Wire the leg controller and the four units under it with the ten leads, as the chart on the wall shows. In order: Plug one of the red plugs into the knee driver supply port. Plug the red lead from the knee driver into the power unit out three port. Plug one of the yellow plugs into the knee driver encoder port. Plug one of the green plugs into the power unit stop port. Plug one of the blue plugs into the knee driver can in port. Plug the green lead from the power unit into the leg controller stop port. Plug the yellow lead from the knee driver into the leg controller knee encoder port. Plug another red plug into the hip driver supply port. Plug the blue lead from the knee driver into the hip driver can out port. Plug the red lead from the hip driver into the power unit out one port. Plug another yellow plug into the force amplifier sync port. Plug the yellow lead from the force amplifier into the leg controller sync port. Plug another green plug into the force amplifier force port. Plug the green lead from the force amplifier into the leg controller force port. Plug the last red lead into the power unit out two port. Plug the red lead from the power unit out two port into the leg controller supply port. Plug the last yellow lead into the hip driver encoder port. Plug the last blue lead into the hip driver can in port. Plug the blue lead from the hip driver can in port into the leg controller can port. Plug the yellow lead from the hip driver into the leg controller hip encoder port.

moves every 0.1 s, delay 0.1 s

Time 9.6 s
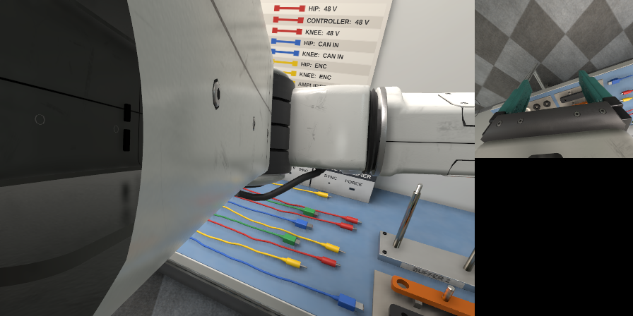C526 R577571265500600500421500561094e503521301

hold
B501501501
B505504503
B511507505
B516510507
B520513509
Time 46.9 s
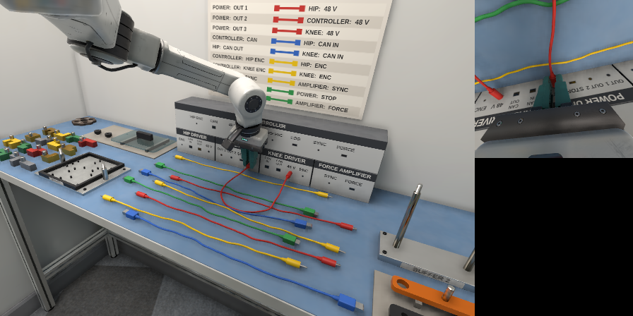C526 R516596429510595531411494545012e442506379

R501503503
R500502503
hold
R499502503
R499503503
R499503504
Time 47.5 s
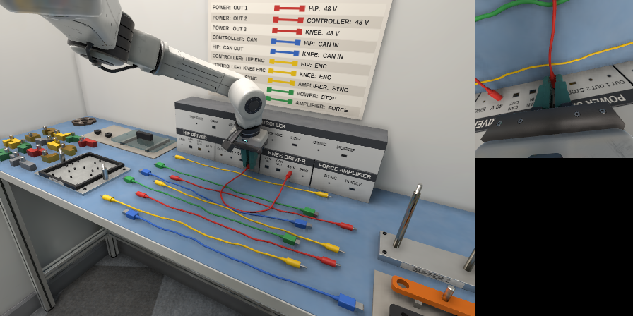C526 R516596429510595531411495545012e442507379

R498502504
R497502504
R496503505
R495502505
R494502506
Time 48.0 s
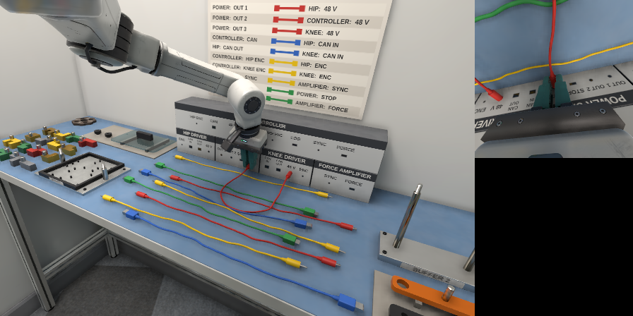C526 R516597429511595530411495546012e441507379

R495501506501499500500
R496500505500499499500
R498499504500498498500
R500499503499498497500
R501498503499499496500
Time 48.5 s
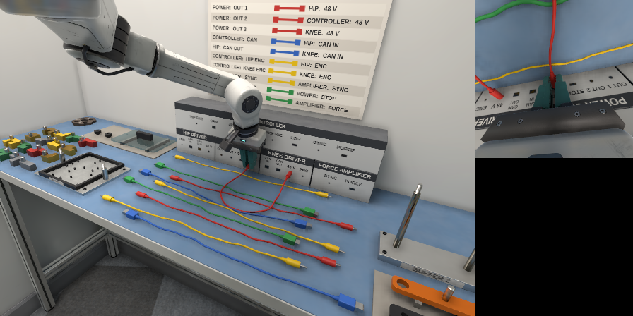C526 R516597429514595529411499546012e440508378

R502498502499499496500
R503498502500499497500
R504499502
R504499502501500498500
hold
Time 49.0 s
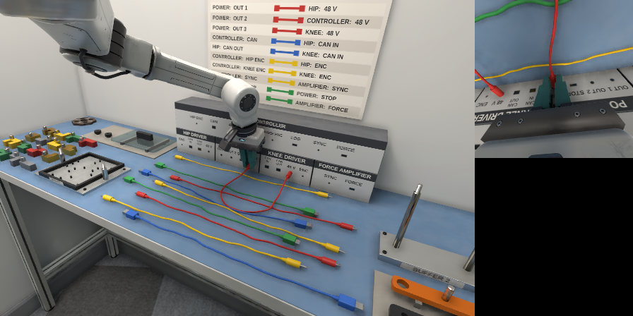C526 R516597429517595527411503545012e439510377

R503499502
R502498502
R502497502
hold
R502496503
R501495503
R501494503
R501493504
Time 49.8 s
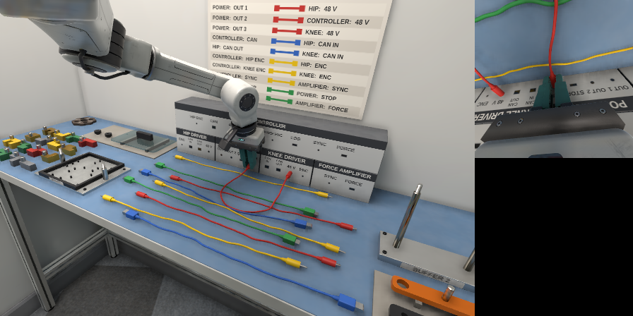C526 R516596429517595526411504546012e438510377

hold
R500496504
hold
R500497503
R501496503
hold
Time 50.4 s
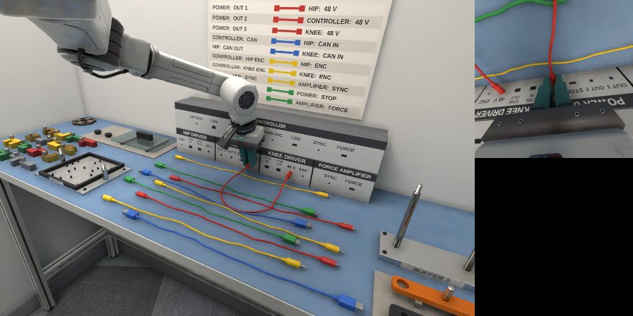C526 R516595429518595526411504546012e438509377

R500496504
R501496503
R502496503
R503496502
R503496502
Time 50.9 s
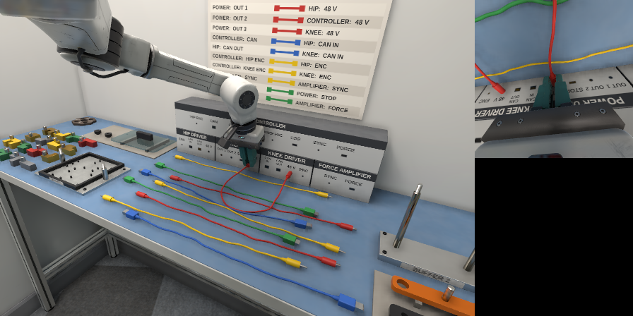C526 R516595429518595526411504546012e438509377

R504496502
R505496501
hold
R505496501
hold
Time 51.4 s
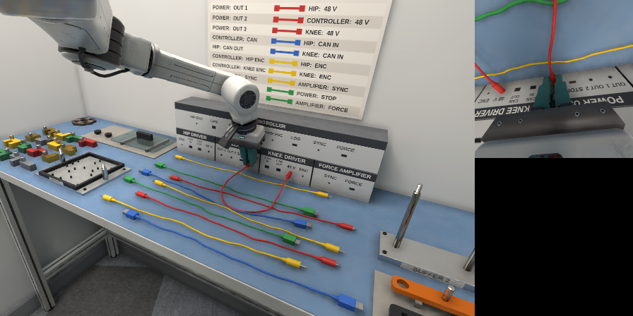C526 R516595429517595527411503545012e438509377

hold
R505496502505500498500
R506496503508500498500
R507496506507500498500
R508497508
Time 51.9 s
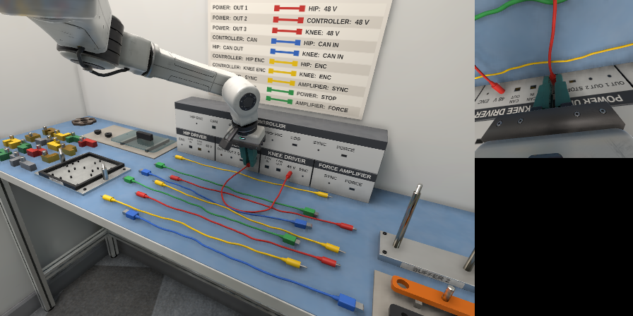C526 R516594429516594531410501545012e438509377

R508497510
R509497510
R508497509
R507497507
R505497504
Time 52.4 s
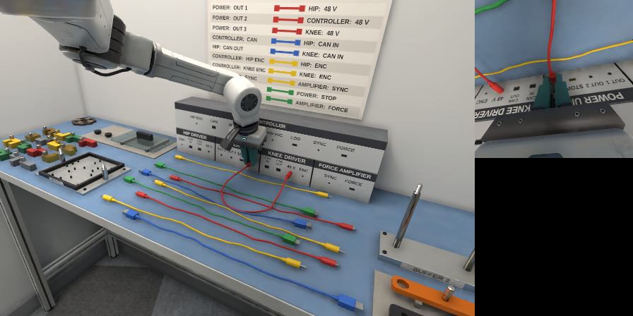C526 R517594430516593532411500545012e439509377

R503497500
hold
hold
R504497501505501496500
R505496502509501494500
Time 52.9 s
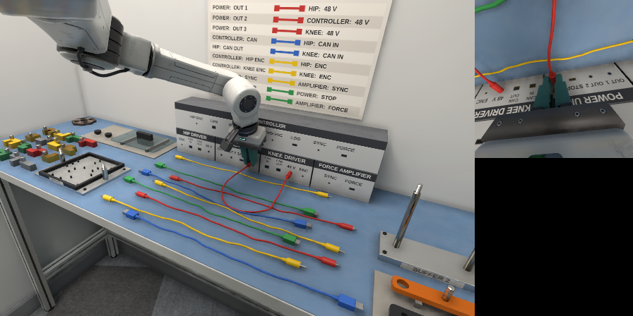C526 R517594430517592534410500545012e438509377

Re493500497
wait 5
R504497502
R503498503
hold
R502498502
hold
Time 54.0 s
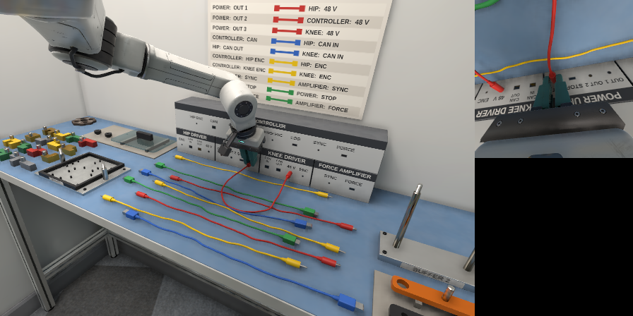C526 R517594429520589540411500545012e435509376

R503499502
hold
R502498503
R502497503
R503497502
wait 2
R504497502
R504498501
hold
R504499502
hold
R503500502
hold
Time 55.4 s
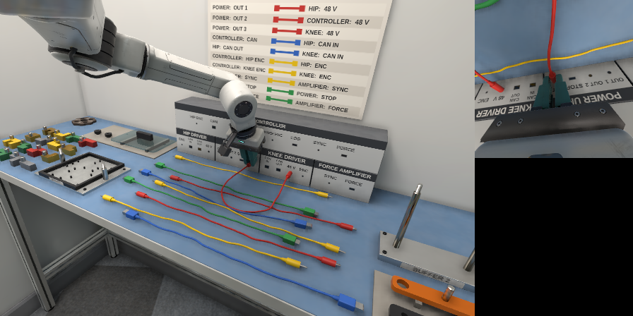C526 R517594429520589540411500545012e435509375

hold
R502500502
R501499502
hold
R502499503501500499500
R501498503
R501497503
R502496502
hold
R502495503
R503495502
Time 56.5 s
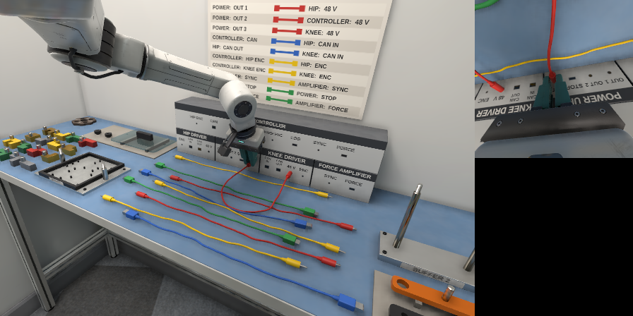C526 R517594429521589540411500545012e434509375

R504495502
hold
R505495501
R505497501
R506498501
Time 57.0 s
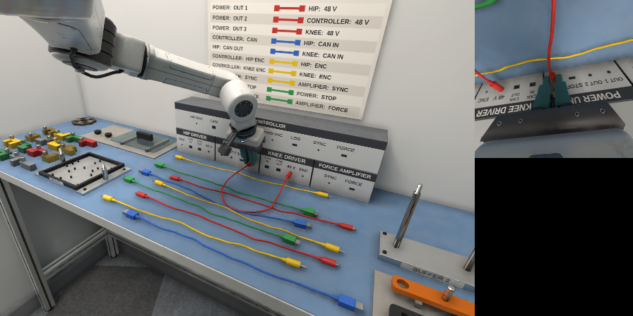C526 R517594430520589540411500545012e435509375

R507499500
hold
R506501500
R507502500
R506503500
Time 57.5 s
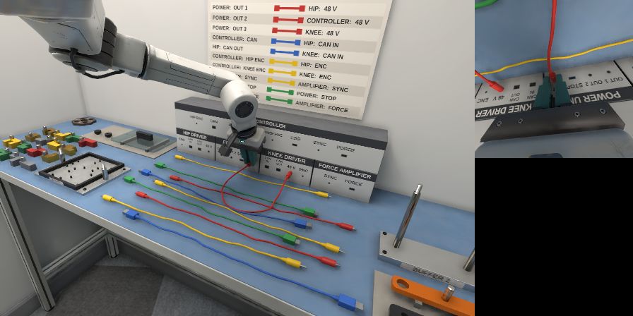C526 R517594429520589541410499544012e435509376

hold
R505502501
R504502501
R503502501
R502501502
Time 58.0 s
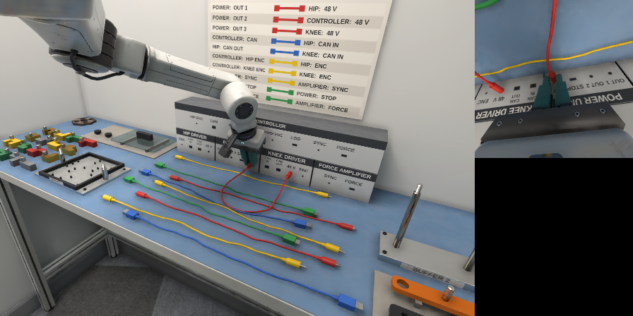C526 R517595429520589541410500544012e435510375

R501500502
R501499503
R500498503
R499497504
R498496504
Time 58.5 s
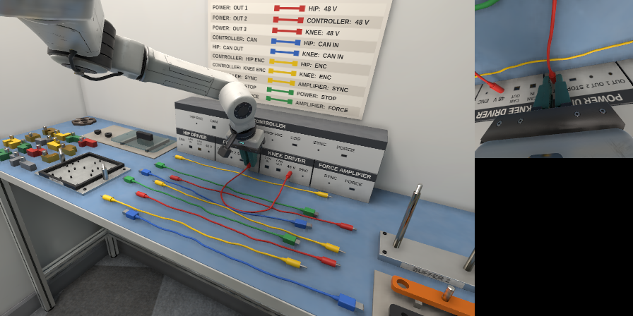C526 R517595429521589540411501545012e435510375

R499495504
R498495504
R498495505
R499494505
hold
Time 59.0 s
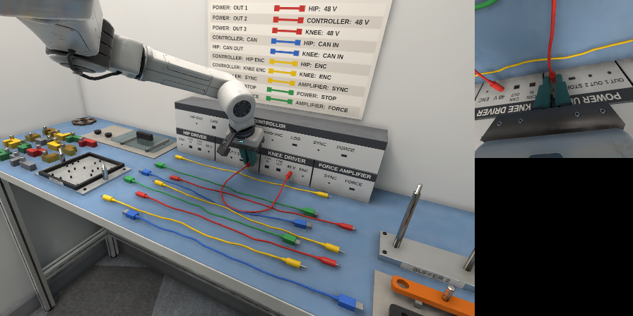C526 R517594430522589540411501546012e434510375

R499497504502500499500
R500500504501500497500
R500500504500499496500
R501500503499499496500
R501500503499499496500
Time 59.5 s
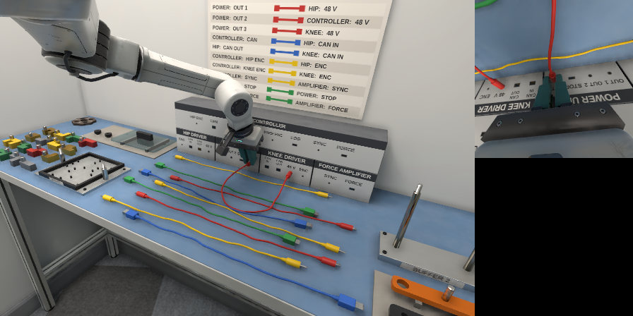C526 R516593430525589539411505545012e433511374

R502499503
R503499502
R504498501
R505498501
R506497500
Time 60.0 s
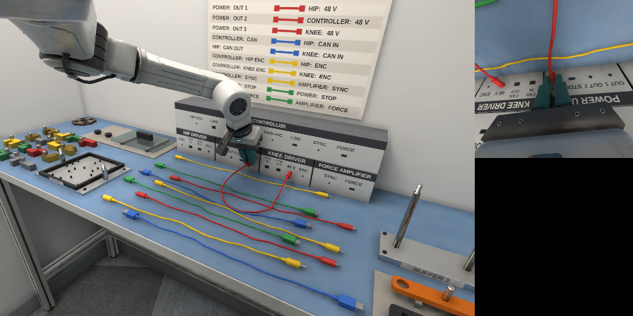C526 R516593430526589538411507545012e432512373

R508497499
R509497499
R510497498
R509497498501502498500
R507498499501502499500
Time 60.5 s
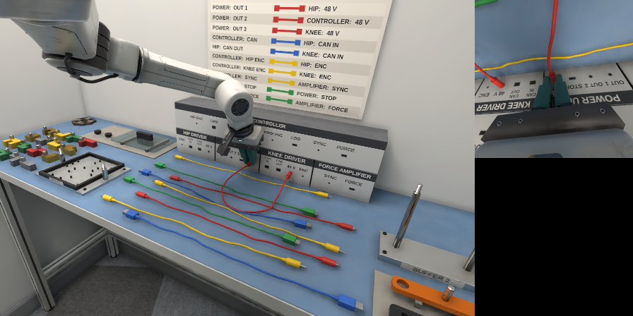C526 R517593430524589539410506544012e433511374

R505498501501502499500
R503499501502501500500
R502499502502501501500
R501499503502501501500
R500500503
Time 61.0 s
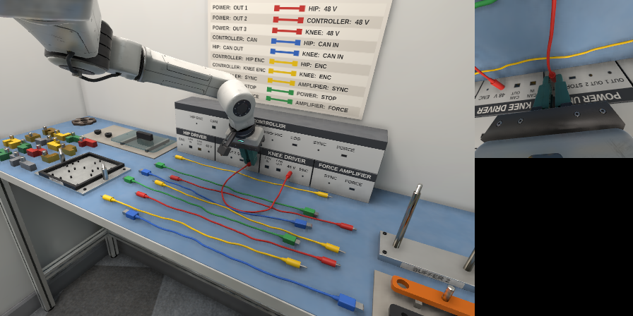C526 R517593430522589540411502545012e433511374

R500500504
hold
R500499503501500498500
R500500503
R501501503
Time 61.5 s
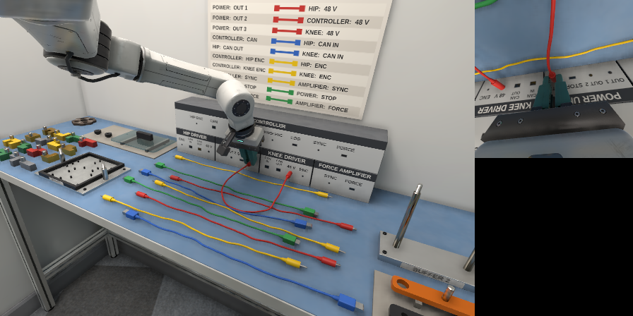C526 R517593430524589540411504546012e433511374

R502501503
hold
R502502502
R503503502
R503503502
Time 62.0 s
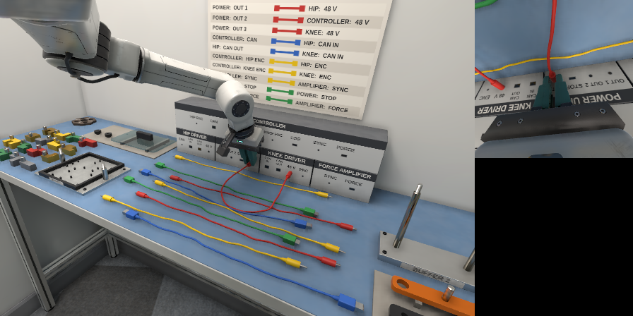C526 R517594430524589540411503545012e433511374

R503502502500500499500
R504502501
R504502501
R504502501
R503501501
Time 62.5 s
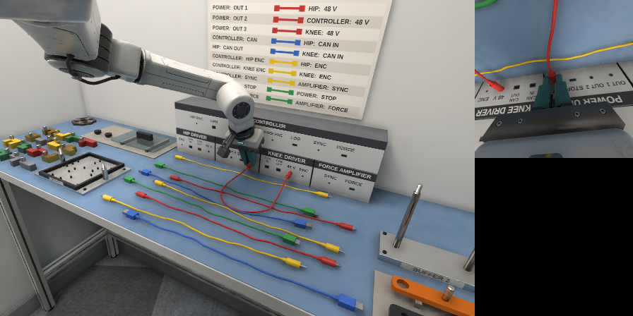C526 R517595430523589540411503545012e433512374

hold
R503501501
R503501502
R502500502
R501500502
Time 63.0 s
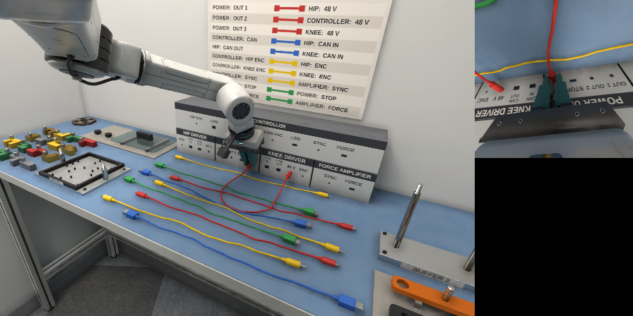C526 R517595430523589540411503545012e433512374

R500500503
R500499503
R499498504
R498498504
R497498505
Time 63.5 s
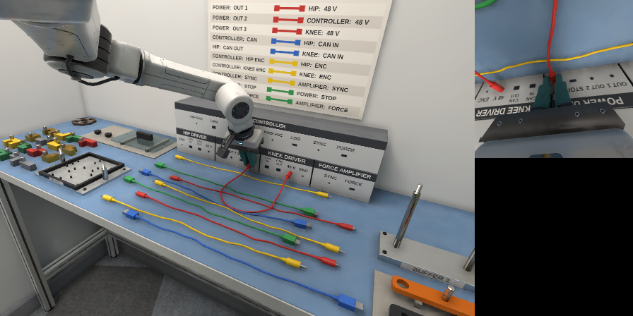C526 R517595430524589539411504546012e433512373

R496497505
R495496506
R495496507
R494496507
hold
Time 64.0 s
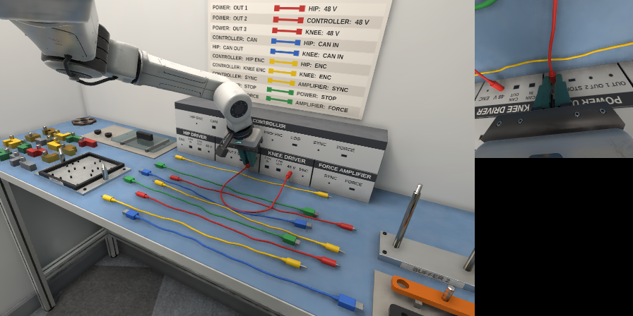C526 R516595430525589538412505546012e432512373

R496496506501498499500
R498497505500498498500
R500498504501499498500
R501499504
R501500503
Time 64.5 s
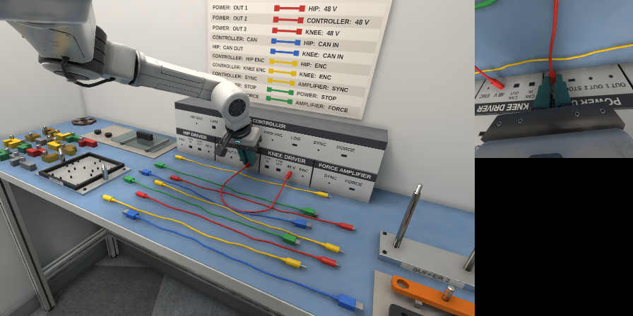C526 R516594430527589537411508546012e431513372

R502500503
R502500503
hold
R502499503
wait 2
R501497503
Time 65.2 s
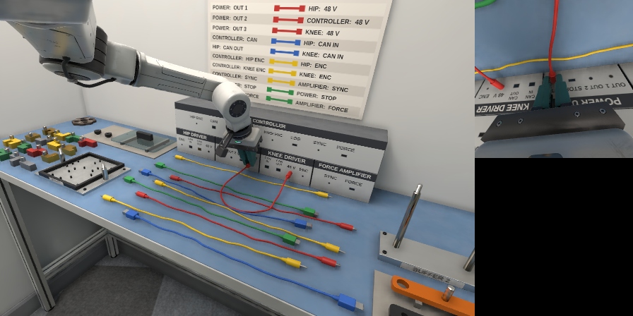C526 R516595430527589538411507545012e432513373

R502497502
R503496502
R503495502501500499500
R503493502
R503493502
R504494502
R504494502
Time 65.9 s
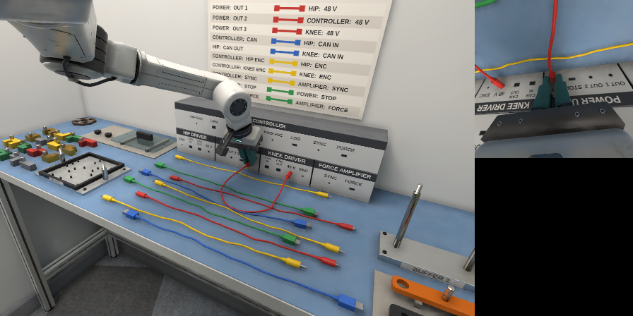C526 R516594430526589538411507545012e432513373

R505494501
R506493501
R505494501
R505496502
R504497502
R503499502
R502500503
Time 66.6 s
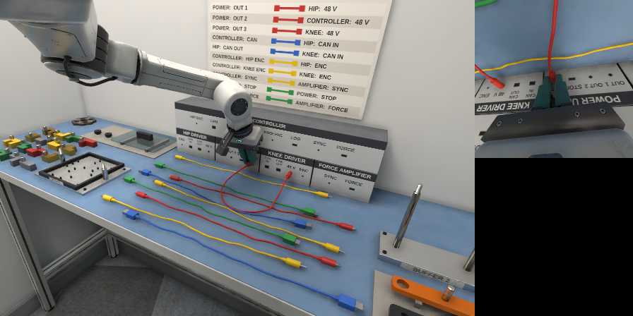C526 R516594430525589538411506545012e432513373

R501501503
R501501503501500499500
hold
R501500503
R501500502
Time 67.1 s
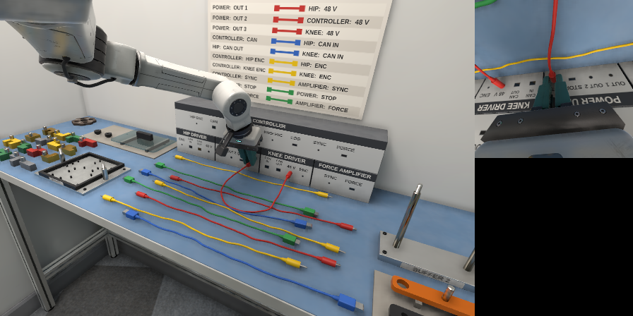C526 R516594430527589538411507545012e432513372

R502500502
R503501502
R503500502
R504500501
R504501501
R505501500
R506501500
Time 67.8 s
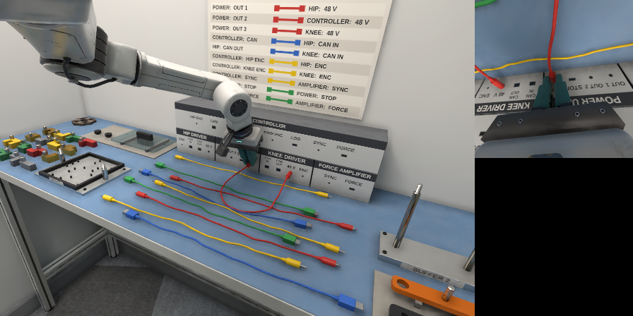C526 R517594430526589538411507545012e432513373

R507501499
hold
R507502499
R508502499
hold
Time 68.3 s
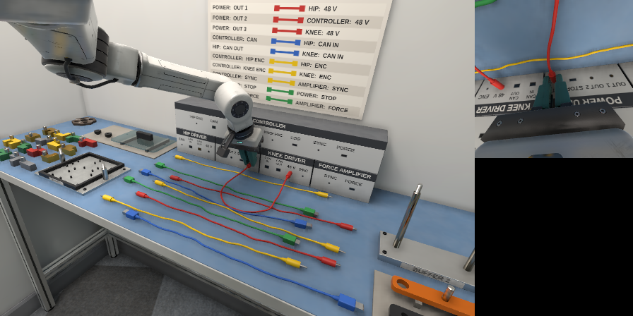C526 R517595430525589539410506544012e432514373

R505500499
R504499500501501499500
R503499501501501500500
R502498502501501500500
R501498502501501500500
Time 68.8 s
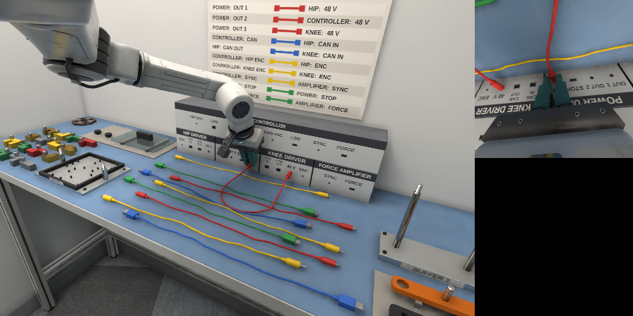C526 R517595430524589539410505544012e433514373

R500498503501501500500
hold
R500499503501500499500
hold
R501499503501500499500
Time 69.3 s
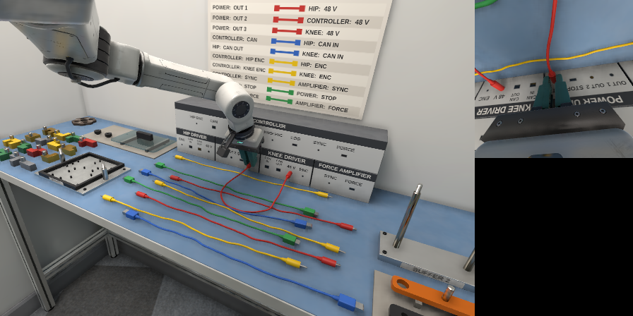C526 R517595430524589539411504545012e433513373

R501500503
R500501503
R500502503
hold
hold
R500501503
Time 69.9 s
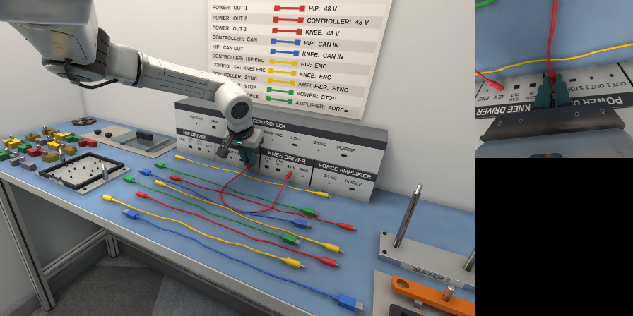C526 R517595430525588539411505545012e432514373

hold
R499501502
R497501498501499499500
R494501493502499499500
R489502486503498500500
R487503483504498500500
R487504482505497499500
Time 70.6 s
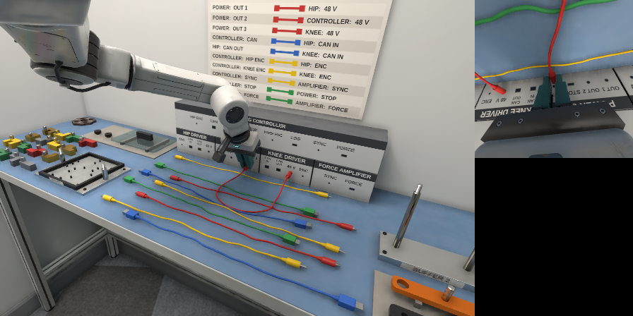C526 R514596426525587543410504544012e429515370

R487506484505497499500e483509486
R490510488505497499500e488511488
R494513493505498499500
R497512497506498499500
R499507500506498499500
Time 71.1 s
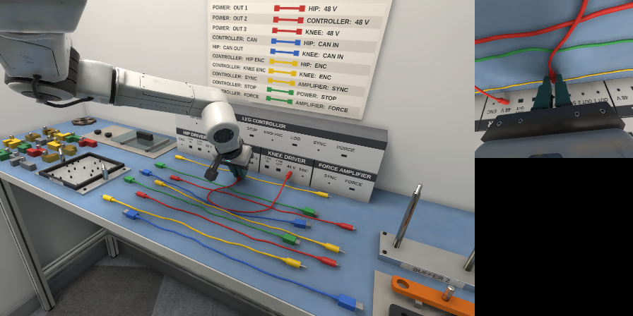C526 R509600420524582552408502540012e422521364

R500504500
hold
R499504500
hold
hold
R500500500500500500500
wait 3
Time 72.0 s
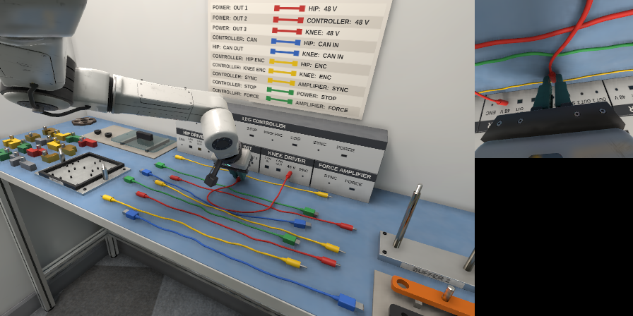C526 R509601420524579556408501539012e421524361

hold
hold
hold
hold
R500500500500500500511
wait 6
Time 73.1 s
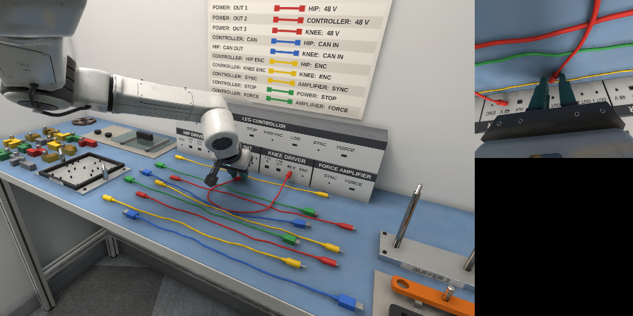C526 R509601420524579556408501539023e421524361

R499502498496500502500
R497504497493499504500
R497504497492499504500
R498502497493500503500
hold
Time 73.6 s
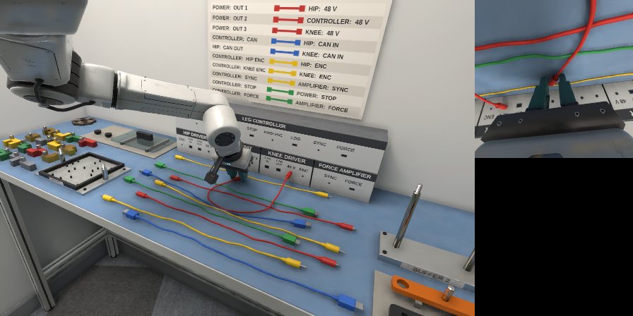C526 R508602419521584550408500538023e423522364

R499501498498500501500
hold
R500501499
hold
R500501499500500500497
R500500500500505500500
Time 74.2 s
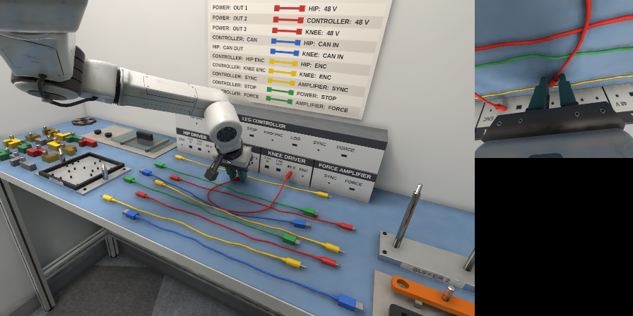C526 R508602419519586546408500538023e424521365

R501500500500512500500
R501500502500518500500e496482506
R501500502500520500500
R501500502500520500500
R501500501500519500500
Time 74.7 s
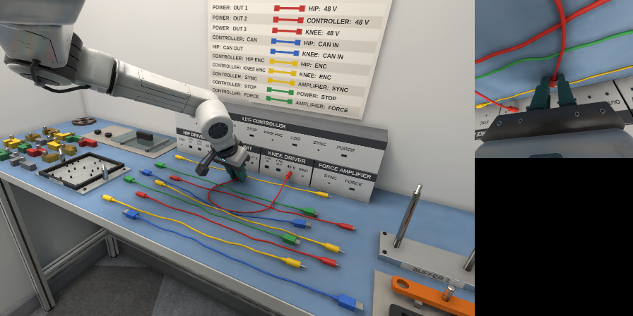C526 R508602419530587540420500560020e422515367

R500500502500518500500
R500501502500518499500
R500501502500513499500e502490504
R500501501500506500500
R501501501
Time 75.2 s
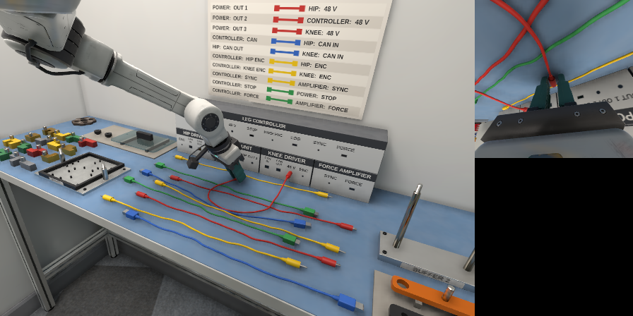C526 R508602420540586530440500580020e423507369

hold
hold
hold
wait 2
R501501500500500499480
hold
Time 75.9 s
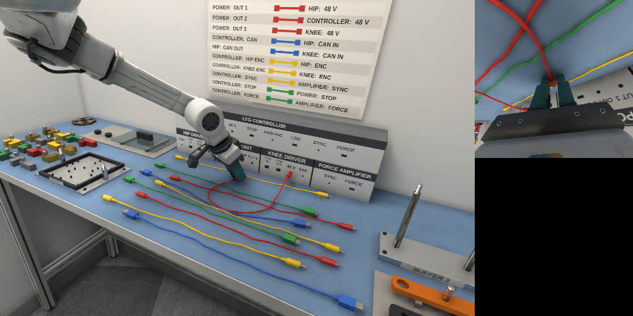C526 R508602420540587530441500580020e423506370

hold
R501501499500500500500
R501501499
hold
R500499499500499500500
